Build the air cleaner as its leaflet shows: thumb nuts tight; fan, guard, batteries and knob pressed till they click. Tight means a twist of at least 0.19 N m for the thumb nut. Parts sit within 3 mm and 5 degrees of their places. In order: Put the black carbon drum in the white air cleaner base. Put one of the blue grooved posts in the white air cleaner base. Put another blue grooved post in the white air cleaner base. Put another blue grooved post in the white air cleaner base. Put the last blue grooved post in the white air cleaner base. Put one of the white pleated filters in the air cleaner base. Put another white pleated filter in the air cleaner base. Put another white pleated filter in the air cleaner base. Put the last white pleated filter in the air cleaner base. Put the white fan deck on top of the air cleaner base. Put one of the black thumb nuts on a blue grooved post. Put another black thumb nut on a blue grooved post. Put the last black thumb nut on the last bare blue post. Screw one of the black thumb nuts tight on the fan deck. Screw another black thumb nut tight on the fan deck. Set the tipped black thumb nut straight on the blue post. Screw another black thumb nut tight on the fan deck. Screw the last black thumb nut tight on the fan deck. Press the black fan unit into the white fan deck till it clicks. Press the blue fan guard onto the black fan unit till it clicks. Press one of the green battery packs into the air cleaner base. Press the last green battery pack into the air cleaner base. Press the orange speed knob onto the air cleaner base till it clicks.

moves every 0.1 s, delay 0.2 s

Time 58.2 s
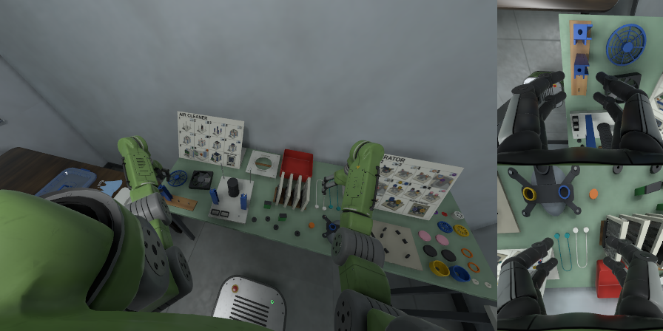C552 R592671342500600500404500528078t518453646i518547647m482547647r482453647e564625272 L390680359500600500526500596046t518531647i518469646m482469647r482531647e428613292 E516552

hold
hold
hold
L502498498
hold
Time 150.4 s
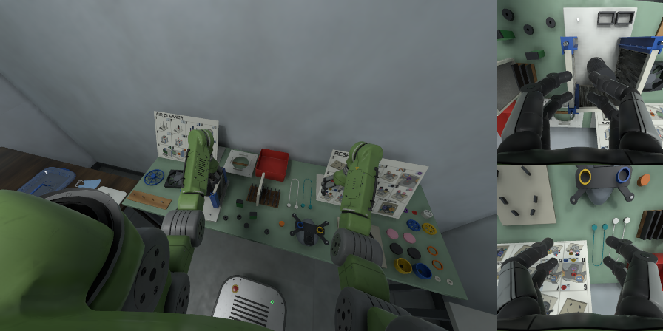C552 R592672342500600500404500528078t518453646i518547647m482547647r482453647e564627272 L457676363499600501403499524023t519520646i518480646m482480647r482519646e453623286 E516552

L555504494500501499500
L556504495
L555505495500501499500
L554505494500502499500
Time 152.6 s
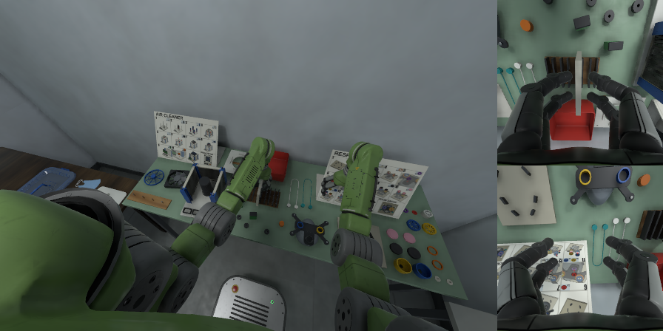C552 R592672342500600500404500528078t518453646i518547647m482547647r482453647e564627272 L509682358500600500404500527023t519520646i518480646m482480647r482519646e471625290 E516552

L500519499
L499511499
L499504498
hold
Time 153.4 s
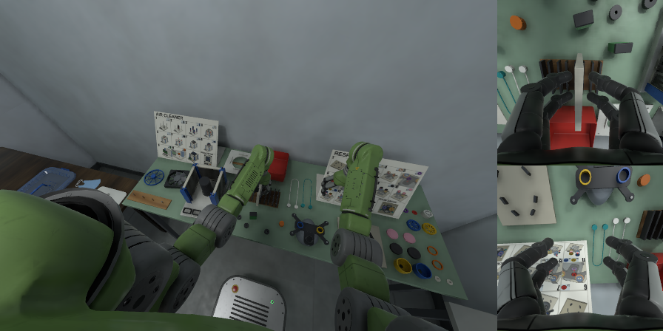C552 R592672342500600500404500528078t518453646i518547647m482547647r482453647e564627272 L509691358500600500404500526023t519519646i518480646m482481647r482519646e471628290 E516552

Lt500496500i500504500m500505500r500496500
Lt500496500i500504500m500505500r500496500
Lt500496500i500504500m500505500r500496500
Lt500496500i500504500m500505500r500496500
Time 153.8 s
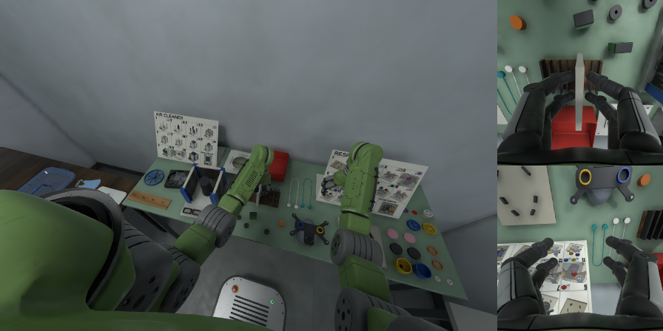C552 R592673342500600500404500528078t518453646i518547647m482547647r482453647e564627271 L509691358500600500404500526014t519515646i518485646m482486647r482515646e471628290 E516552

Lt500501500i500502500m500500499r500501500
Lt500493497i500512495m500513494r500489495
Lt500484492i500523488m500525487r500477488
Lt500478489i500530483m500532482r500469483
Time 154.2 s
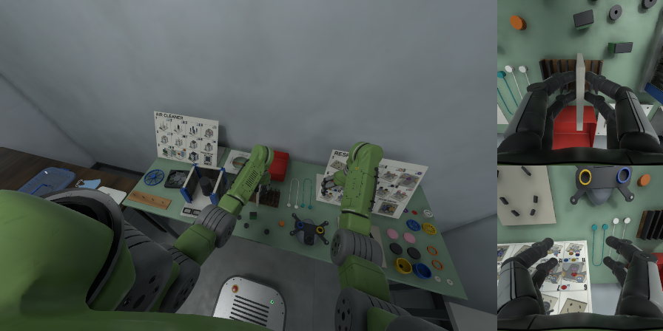C552 R592673342500600500404500528078t518453646i518547647m482547647r482453647e564627272 L509691358500600500404500526008t519513646i518488646m482489646r482513646e471628290 E516552

Lt500479489m500530483
L499498499i500528484
L499497499
L499494499
L499486499
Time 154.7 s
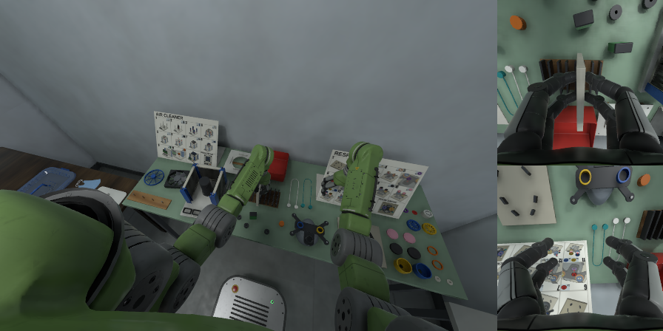C552 R592673342500600500404500528078t518453646i518547647m482547647r482453647e564627271 L509691358500600500404500526006t519511646i518489646m482490646r482512645e471628290 E516552

L499479500
L500475499
L499477499
L500485499
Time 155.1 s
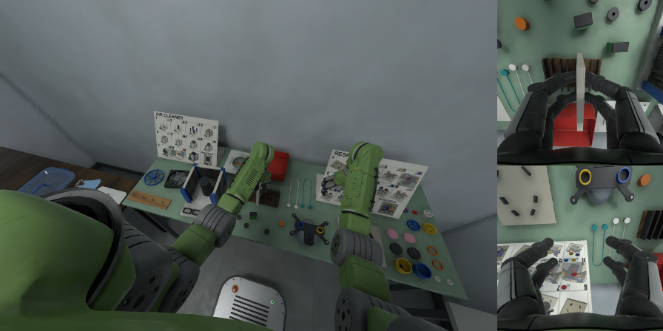C552 R592673342500600500404500528078t518453646i518547647m482547647r482453647e564627271 L509685358501600500404501526006t519511646i518489646m482490646r482512645e471626290 E516552

L499494499
hold
L499499499
L500496499e501494502
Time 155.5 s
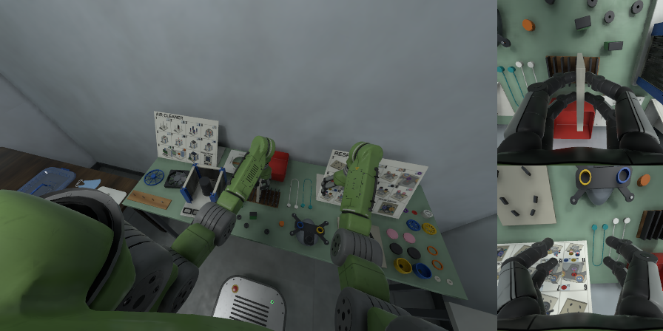C552 R592673342500600500404500528078t518453646i518547647m482547647r482453647e564627272 L509680358500600500404500526006t519511646i518489646m482490646r482512645e471624290 E516552

L500484499
L499469499
L498455499500499500500
L496448499500497501500
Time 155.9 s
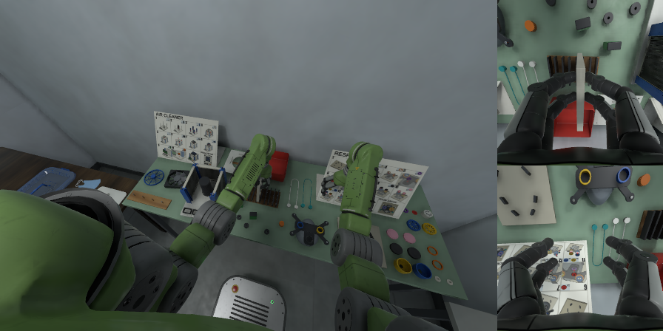C552 R592673342500600500404500528078t518453646i518547647m482547647r482453647e564627271 L509674358501600500404501526006t519511646i518489646m482490646r482512645e471621290 E516552

L486448498500491501500
L474453498499483500500
L460467498499474500500e484480497
L451479498499467501500
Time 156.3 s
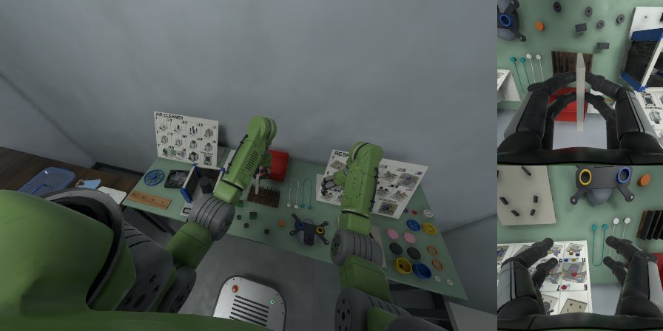C552 R592673342500600500404500528078t518453646i518547647m482547647r482453647e564627272 L503654358500600500401500514006t519511646i518489646m482490646r482512645e469612291 E516552

L447490497499464501500
L446494497499463501500
L446496497499463501500
L447495498499464501500
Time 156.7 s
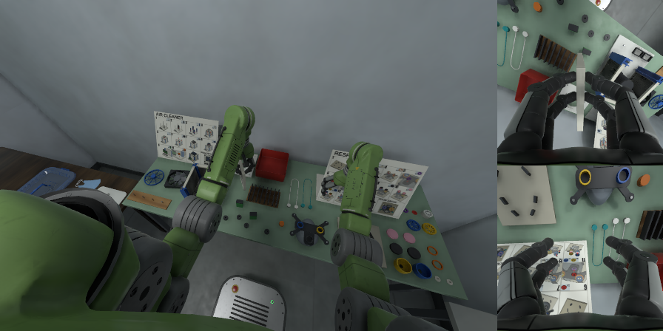C552 R592672342500600500404500528078t518453646i518547647m482547647r482453647e564627272 L483648357500600500406500466006t519511646i518489646m482490646r482512645e462610287 E516552

L447496498499464501500
L447495497499464501500
L447496497499464501500
L449497496499465502500
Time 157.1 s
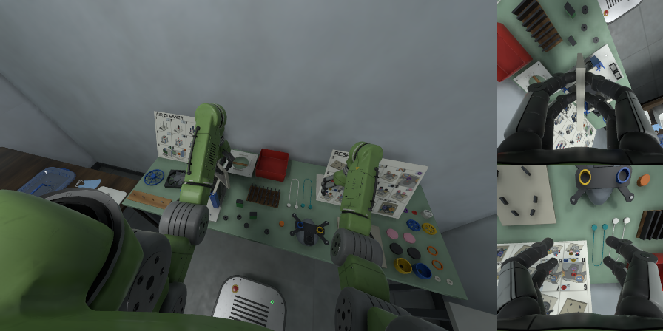C552 R592673342500600500404500528078t518453646i518547647m482547647r482453647e564627272 L462646357500600499435499424006t519511646i518489646m482490646r482512645e454610285 E516552

L456507491500469502500
L466516486500475501500
L481520484500486501500e496517488
L493518487500495501500e499513489
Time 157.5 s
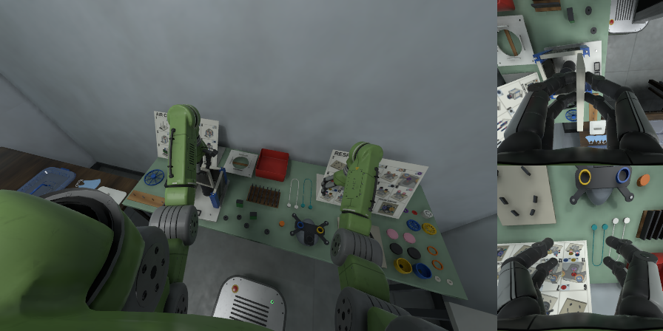C552 R592672342500600500404500528078t518453646i518547647m482547647r482453647e564627272 L444649354500600498474498403006t519511646i518489646m482490646r482512645e449613282 E516552

L499512491500499501500
L501505495
L501501498
hold
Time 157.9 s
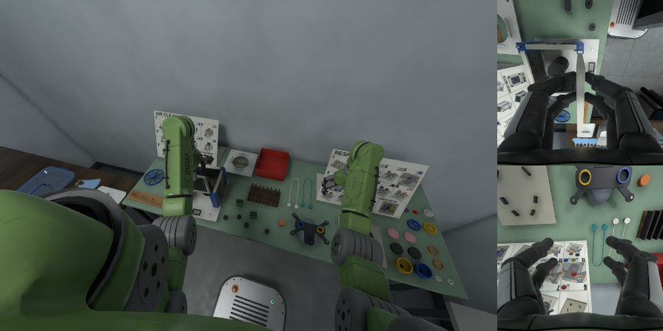C552 R592671342500600500404500528078t518453646i518547647m482547647r482453647e564626272 L442653350499600498479498402006t519511646i518489646m482490646r482512645e449616279 E516552

hold
hold
hold
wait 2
L501499498
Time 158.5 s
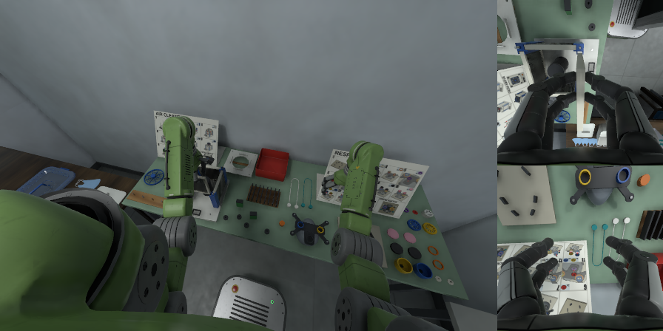C552 R592672342500600500404500528078t518453646i518547647m482547647r482453647e564626272 L442653350499600498479498402006t519511646i518489646m482490646r482512645e449616279 E516552

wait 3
L500500498
L500500498500500499500
L501500498
hold
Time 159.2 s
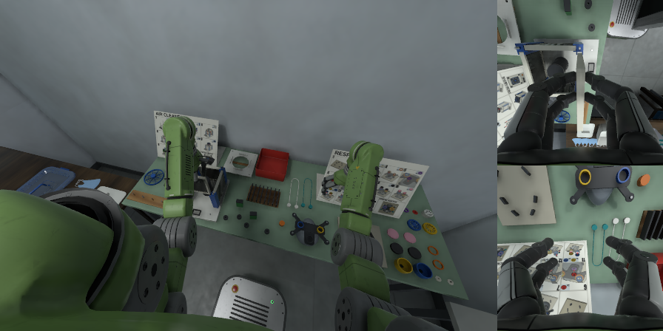C552 R592672342500600500404500528078t518453646i518547647m482547647r482453647e564626272 L442653350500600498479498402006t519511646i518489646m482490646r482512645e449616278 E516552

hold
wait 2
L499502499
L499504499
L499504499
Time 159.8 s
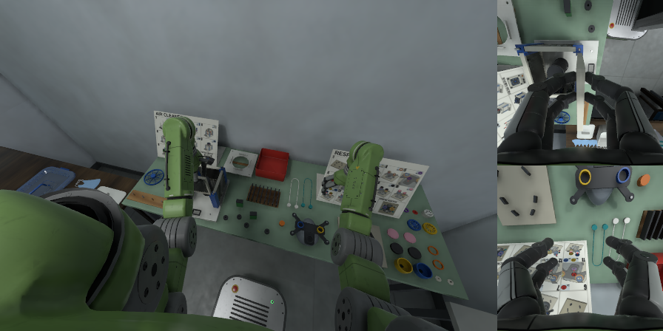C552 R592672342500600500404500528078t518453646i518547647m482547647r482453647e564626272 L442654350500600498479498402006t519511646i518489646m482490646r482512645e449616278 E516552

L500503499
L500503498e500500501
L500502498e500499500
L500502499e500500501
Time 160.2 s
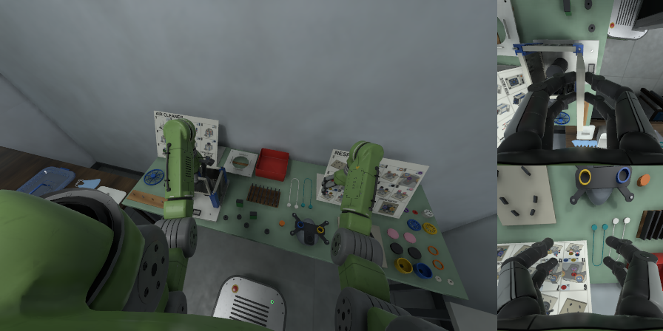C552 R592672342500600500404500528078t518453646i518547647m482547647r482453647e564626272 L442656350500600498479498402006t519511646i518489646m482490646r482512645e449618278 E516552

L500503499e500502501
Le500501502
hold
hold
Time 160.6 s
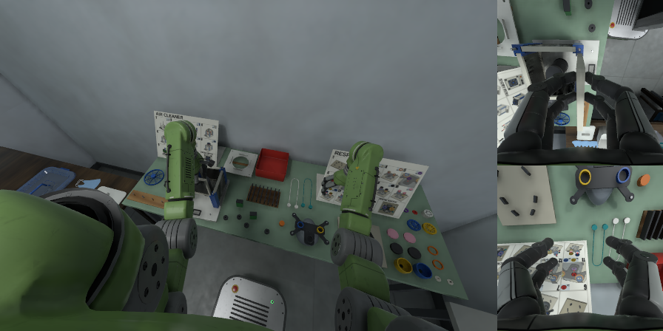C552 R592672342500600500404500528078t518453646i518547647m482547647r482453647e564626272 L442657350500600498479498402006t519511646i518489646m482490646r482512645e449618278 E516552

L500514498e500505497
Re500499501 L500530498e501514496
L500542498
L500544500t500479488m500529484r500470483
L500544500
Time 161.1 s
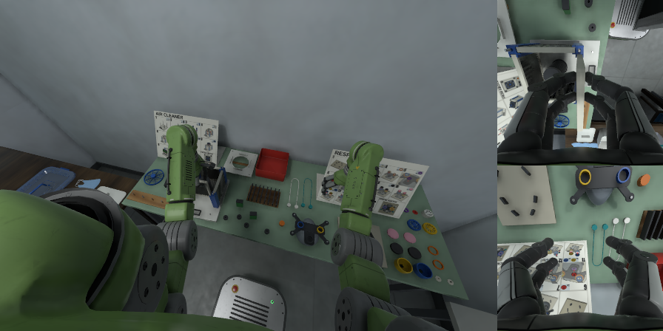C552 R592671342500600500404500528078t518453646i518547647m482547647r482453647e564626272 L442667350500600498479498402006t519511646i518489646m482490646r482512645e449622276 E516552

L500542499
L500533499
L500524498
L500512499
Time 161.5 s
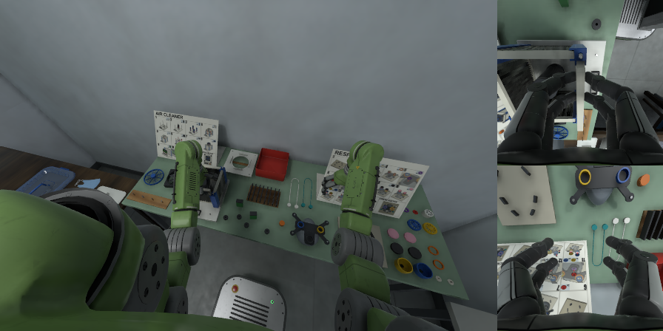C552 R592671342500600500404500528078t518453646i518547647m482547647r482453647e564626272 L442683350500600497479497402006t519511645i518489646m482490646r482512645e449631275 E516552

hold
hold
hold
Lt500489495i500515493m500516493r500484493
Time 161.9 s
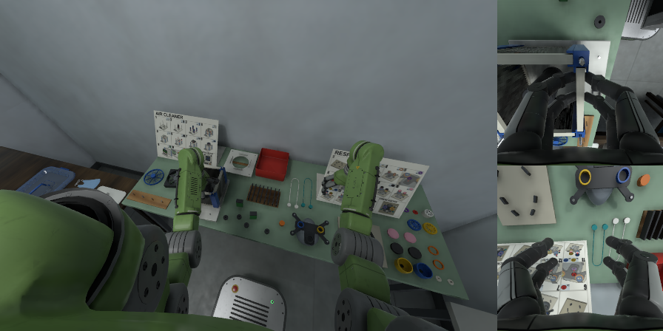C552 R592671342500600500404500528078t518453646i518547647m482547647r482453647e564626272 L442687350500600498479498402007t519511646i518488646m482489646r482512646e449633275 E516552

Lt500500501i500501500m500501500r500499500
Lt500501500i500499500m500499500r500501500
Lt500501500i500499500m500499500r500501500
Lt500501499i500499499m500499499r500501499
Lt500502499i500498499m500498499r500502499
Lt500506500i500494500m500493500r500505500
Lr500505501
Li500496501
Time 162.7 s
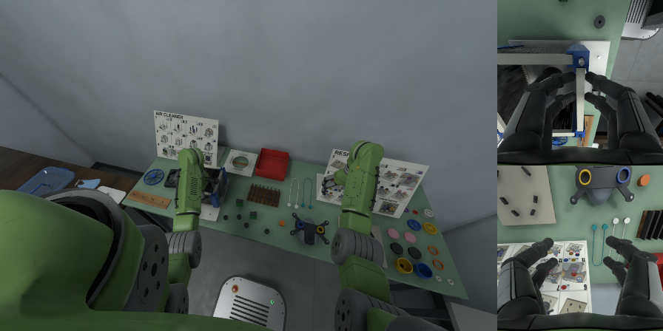C552 R592671342500600500404500528078t518453646i518547647m482547647r482453647e564626272 L442687350500600498479498402016t519516645i518484645m482485646r482516645e449633274 E516552

Lt500501501
hold
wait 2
L500486499
L500471499501500500500
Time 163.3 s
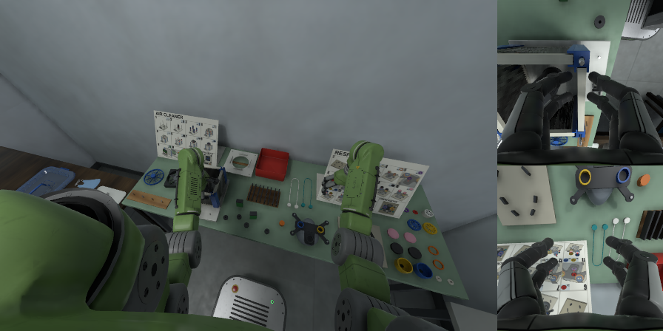C552 R592671342500600500404500528078t518453646i518547647m482547647r482453647e564626272 L442687350500600498479498402023t519520647i518480646m482480646r482520646e449633274 E516552

L500460499502500500500
L500460498
L500474498
L500490499
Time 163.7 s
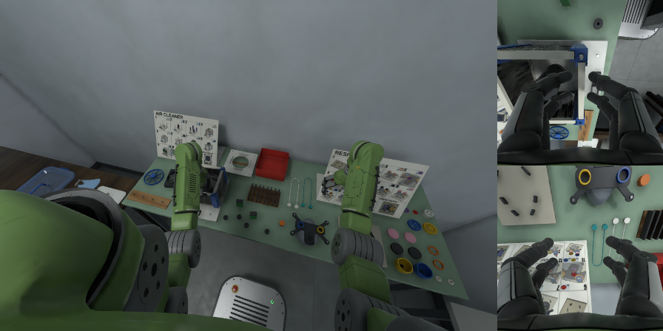C552 R592671342500600500404500528078t518453646i518547647m482547647r482453647e564626272 L442676350500600500479500402023t519520647i518480646m482480646r482520646e449628274 E516552

hold
L500499500500500500500
hold
hold
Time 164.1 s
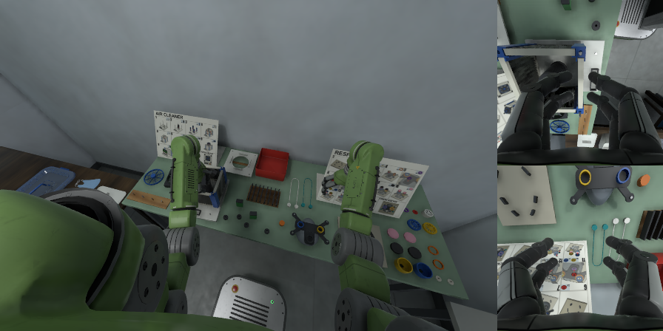C552 R592671342500600500404500528078t518453646i518547647m482547647r482453647e564626272 L442671350500600500479500402023t519520647i518480646m482480646r482520646e449627275 E516552

B502504500
B506511500
B511520500
L496502502 B516529500
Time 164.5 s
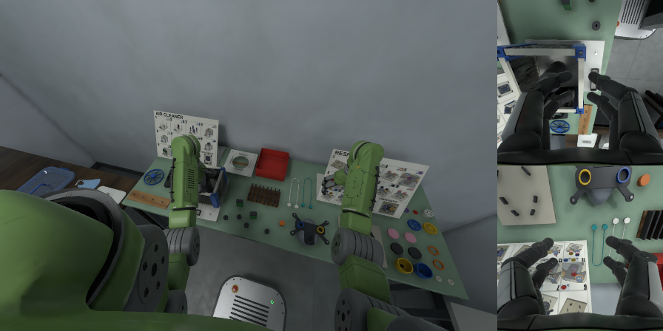C552 R592671342500600500404500528078t518453646i518547647m482547647r482453647e563626273 L442671350500600500479500402023t519520647i518480646m482480646r482520646e447627277 E516552

B520537501
B524544501
B527549501
B530554500
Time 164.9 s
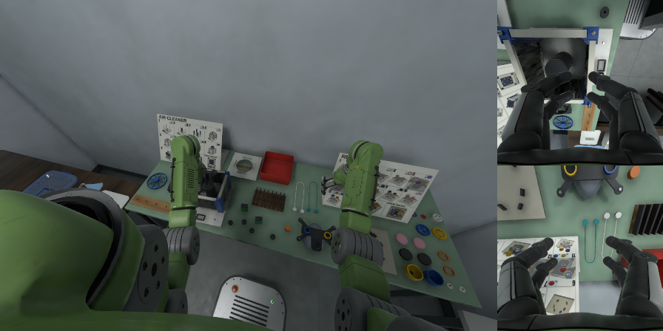C552 R591671343500600500404500528078t518453646i518547647m482547647r482453647e563626273 L442671351500600500479500402023t519520647i518480646m482480646r482520646e448627276 E516552

B531558501
B533562501
B534563501
B535564500
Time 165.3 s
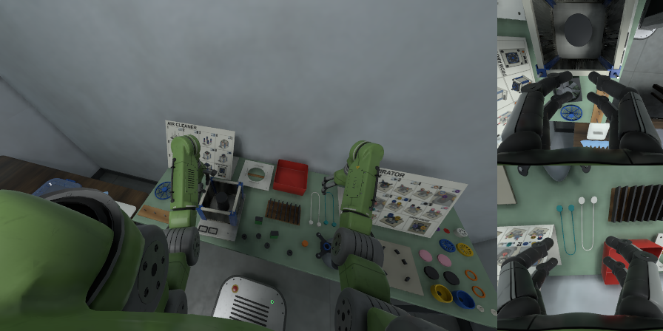C552 R592671342500600500404500528078t518453646i518547647m482547647r482453647e564626272 L442671350500600500479500402023t519520647i518480646m482480646r482520646e448627275 E516552

B534563501
B534562501
B532559501
B530555501
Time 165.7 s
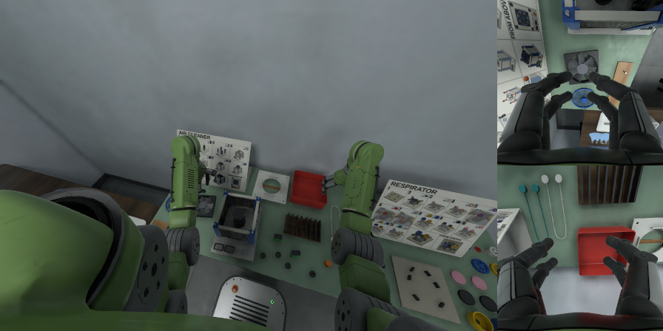C552 R592671342500600500404500528078t518453646i518547647m482547647r482453647e565626271 L442671350500600500479500402023t519520647i518480646m482480646r482520646e449627275 E516552

B527549501
B524543500
B519536500
B515529500
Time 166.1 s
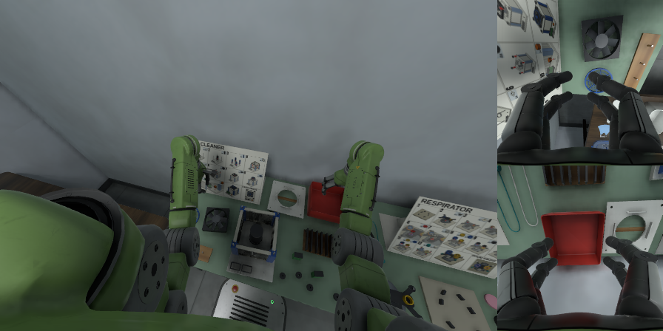C552 R593671342500600500404500528078t518453646i518547647m482547647r482453647e564626272 L443671349500600500479500402023t519520647i518480646m482480646r482520646e448627276 E516552

B511521501
B507512500
hold
hold
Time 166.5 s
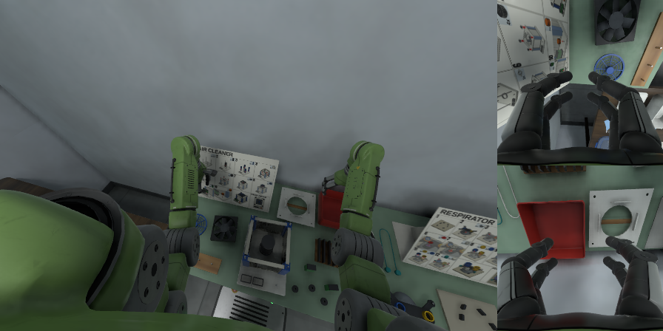C552 R593671341500600500404500528078t518453646i518547647m482547647r482453647e565626271 L443671349500600500479500402023t519520647i518480646m482480646r482520646e450627274 E516552

hold
hold
hold
hold
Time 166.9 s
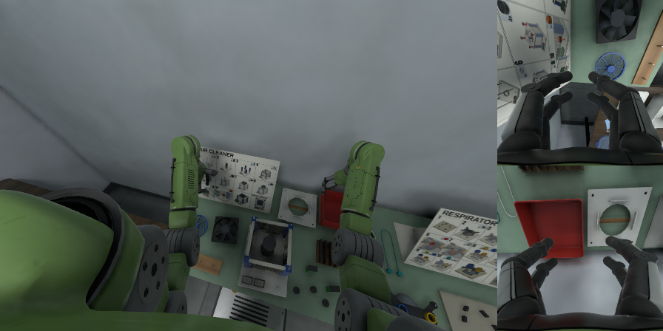C552 R592671342500600500404500528078t518453646i518547647m482547647r482453647e564626272 L442671350500600500479500402023t519520647i518480646m482480646r482520646e448627275 E516552

Rt500499501i500502500m500502500r500498500
Rt500487500i500514499m500514499r500486499
Rt500468495i500534495m500534495r500466495
Rt500456485i500546486m500546486r500454486
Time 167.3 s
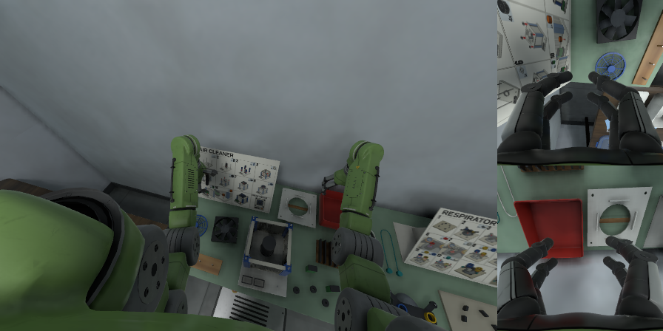C552 R592671342500600500404500528081t518451647i518548647m482548647r482452647e565626271 L442671350500600500479500402023t519520647i518480646m482480646r482520646e449627275 E516552

Rt500463482i500540482m500540482r500460482
Rt500479487
Rt500490493
Rt500495494
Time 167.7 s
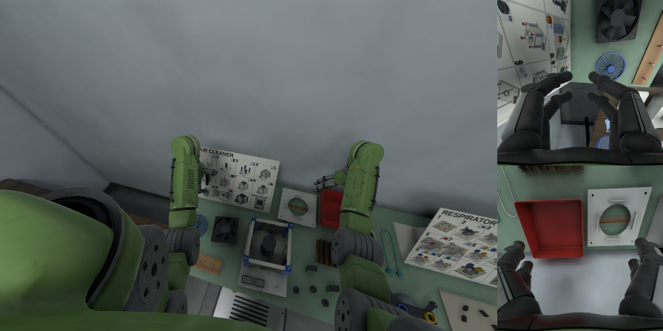C552 R592671342500600500404500528126t518405633i518599631m482599631r482401631e564626272 L442671350500600500479500402023t519520647i518480646m482480646r482520646e449627275 E516552

Rt500499498
hold
R496502499t500504503i500495503m500495503r500505503
R486508501t500510508i500489507m500489507r500511507
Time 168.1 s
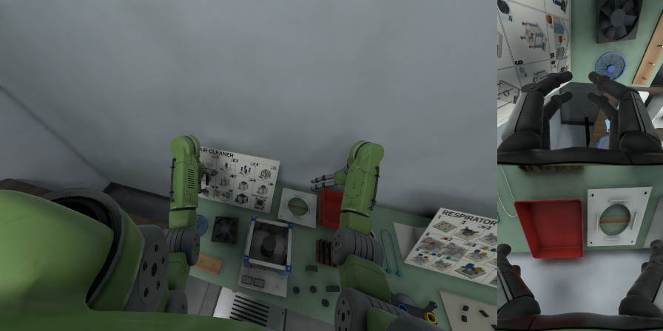C552 R592671342500600500404500528126t518399627i518602629m482602629r482398629e564626272 L442671350500600500479500402023t519520647i518480646m482480646r482520646e449627275 E516552

R475515503t500511509i500487508m500487508r500513508
R466520504t500512509i500488508m500488508r500512508
R460524505t500502501i500499501m500499501r500501501
R458527506t500512506i500484507m500484507r500516507
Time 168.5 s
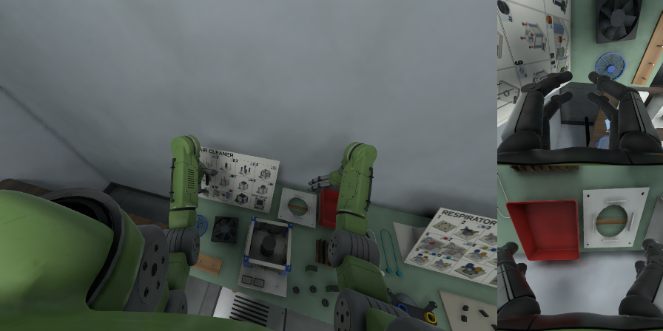C552 R585676343500600500404500528126t518409636i518590636m482590636r482410636e560629271 L442671350500600500479500402023t519520647i518480646m482480646r482520646e449627275 E516552

R460530505t500502502i500496503m500496503r500504503
R465534504500499500500t500501502
R472537503t500500501i500497501m500497501r500503501
R482538502t500516506i500475508m500475508r500525508
